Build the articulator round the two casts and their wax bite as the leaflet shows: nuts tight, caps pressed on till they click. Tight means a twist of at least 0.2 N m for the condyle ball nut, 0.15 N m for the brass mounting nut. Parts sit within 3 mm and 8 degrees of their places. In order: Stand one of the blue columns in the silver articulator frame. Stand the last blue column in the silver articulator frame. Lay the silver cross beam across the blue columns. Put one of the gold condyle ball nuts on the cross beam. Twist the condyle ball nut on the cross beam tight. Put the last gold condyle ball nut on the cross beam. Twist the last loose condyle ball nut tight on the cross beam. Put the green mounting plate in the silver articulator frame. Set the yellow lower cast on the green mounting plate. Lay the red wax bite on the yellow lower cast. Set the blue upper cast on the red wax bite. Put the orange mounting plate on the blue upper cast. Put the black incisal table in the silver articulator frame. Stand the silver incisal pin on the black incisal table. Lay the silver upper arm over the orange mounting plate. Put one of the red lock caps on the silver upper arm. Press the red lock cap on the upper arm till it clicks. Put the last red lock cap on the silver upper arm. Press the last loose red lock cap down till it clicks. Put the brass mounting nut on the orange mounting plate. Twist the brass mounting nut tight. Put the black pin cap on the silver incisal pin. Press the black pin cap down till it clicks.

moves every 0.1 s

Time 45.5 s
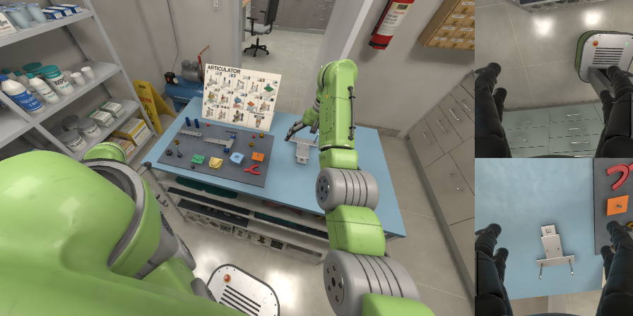C552 R565623365500600500410500544126t518426647i518574647m482574647r482426647e556588293 L412654318500600500590500456126t518574647i518426647m482426647r482574647e458619263 E526552

R500499498 L500499499
B501502503
B504506511
L500500499 B509512523
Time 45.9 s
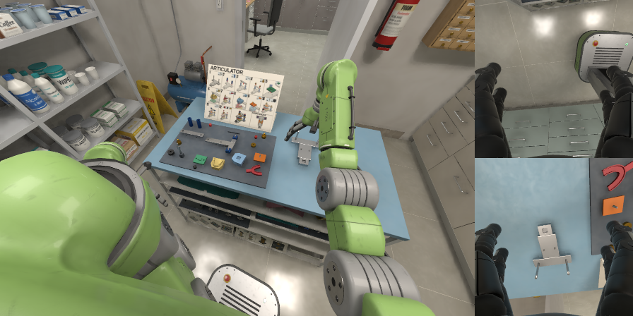C552 R564623365500600500410500544126t518426647i518574647m482574647r482426647e556588293 L412654319500600500590500456126t518574647i518426647m482426647r482574647e457619264 E526552

B513518535
B516523545
B519528555
B522533563
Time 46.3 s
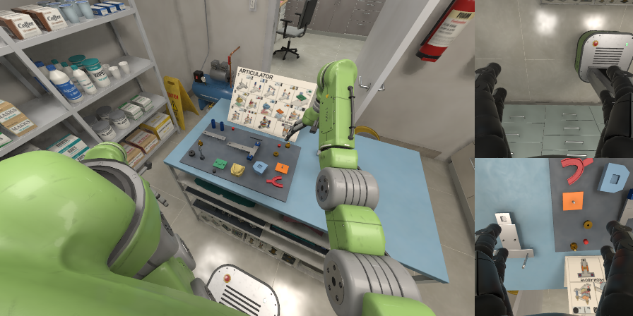C552 R564624365500600500410500544126t518426647i518574647m482574647r482426647e558588290 L412654319500600500590500456126t518574647i518426647m482426647r482574647e459619262 E526552

B524537569
B525539573
B526540577
B527541578
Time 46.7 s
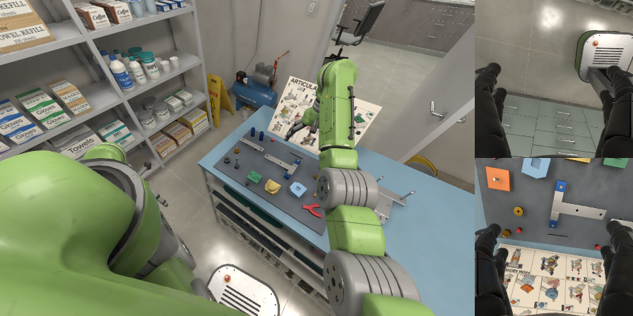C552 R564623365500600500410500544126t518426647i518574647m482574647r482426647e559588288 L412654318500600500590500456126t518574647i518426647m482426647r482574647e460619261 E526552

B527541578
B526540576
B524538571
B522534565
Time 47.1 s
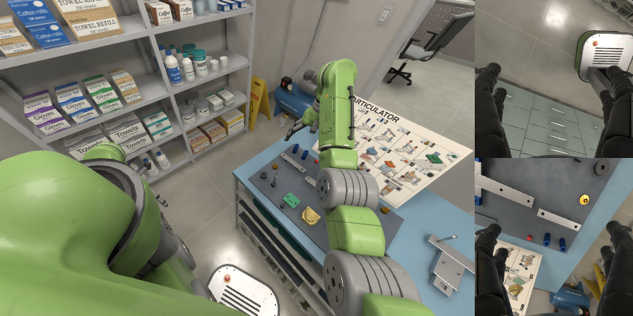C552 R564624364500600500410500544126t518426647i518574647m482574647r482426647e559588288 L412654318500600500590500456126t518574647i518426647m482426647r482574647e460619260 E526552

B520530558
B518526549
B514521539
R503499497 B510514529
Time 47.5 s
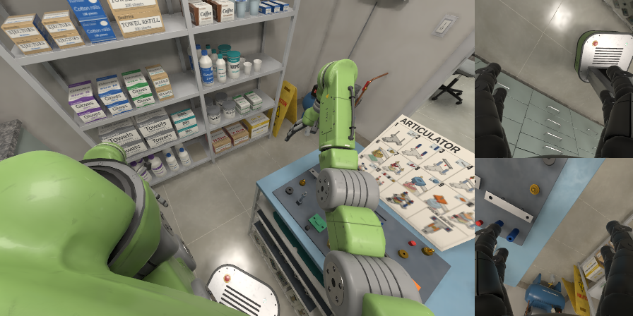C552 R565624364500600500410500544126t518426647i518574647m482574647r482426647e558588290 L413654318500600500590500456126t518574647i518426647m482426647r482574647e460619261 E526552

B506508517
hold
hold
hold
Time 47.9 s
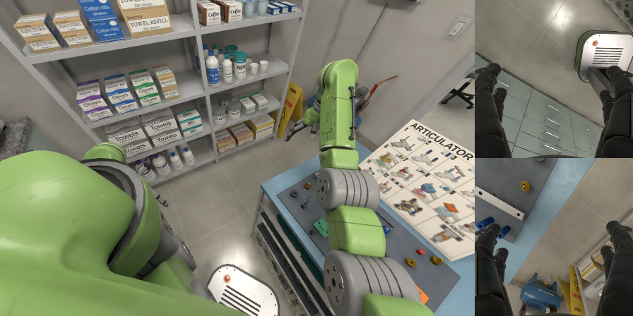C552 R565623364500600500410500544126t518426647i518574647m482574647r482426647e556588293 L412654318500600500590500456126t518574647i518426647m482426647r482574647e458619262 E526552

hold
hold
R499500500
E488500
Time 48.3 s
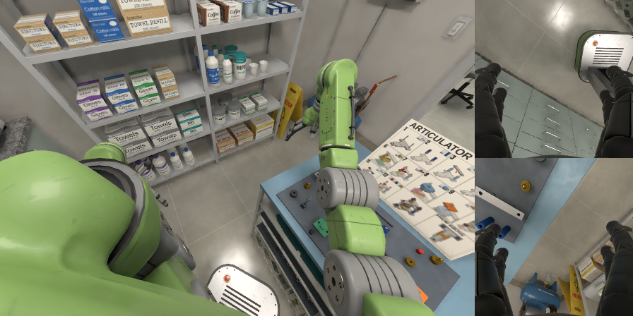C552 R565623365500600500410500543126t518426647i518574647m482574647r482426647e556588293 L412654318500600500590500456126t518574647i518426647m482426647r482574647e458619262 E526552

E462499
E429497
E401496
E390495
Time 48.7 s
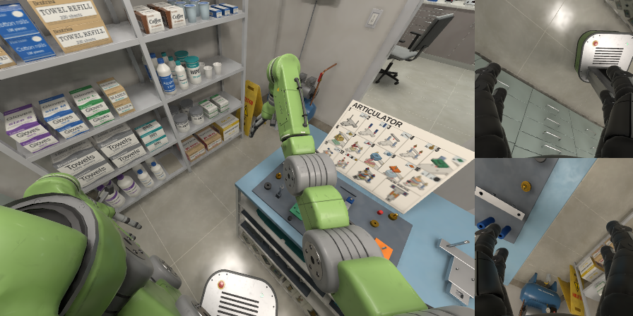C552 R521624379500600500401500515126t518426647i518574647m482574647r482426647e535589308 L389654289500600500599500485126t518574647i518426647m482426647r482574647e450619249 E508551

E398496
E426497
hold
hold
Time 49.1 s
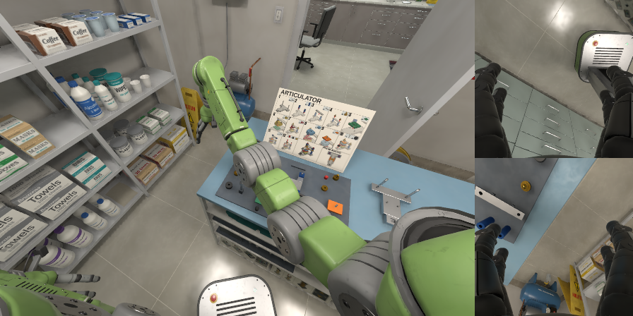C551 R475624379500600500401500484126t518426647i518574647m482574647r482426647e509589315 L377655253500600500599500516126t518574647i518426647m482426647r482574647e446620233 E491550

hold
hold
hold
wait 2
R507503503500490500500t500505500i500495500m500495500r500505500
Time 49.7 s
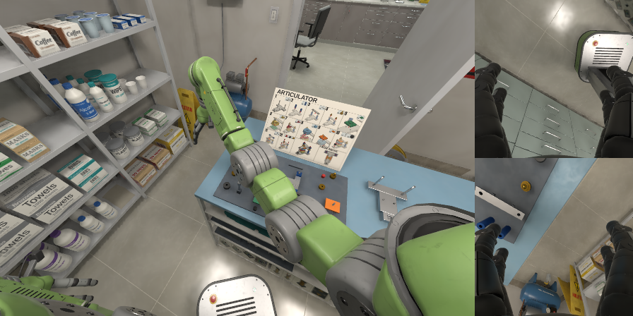C551 R473624379500600500402500481126t518426647i518574647m482574647r482426647e508589315 L377655251500600500599500517126t518574647i518426647m482426647r482574647e446620233 E490550

R513507508500479500500t500511500i500489500m500489500r500511500e507496503 Le500501500
R518511511500471500500t500512500i500489500m500489500r500511500
R519512512500468501500t500510500i500489500m500489500r500511500
R520513513500466501500t500507500i500489500m500489500r500511500
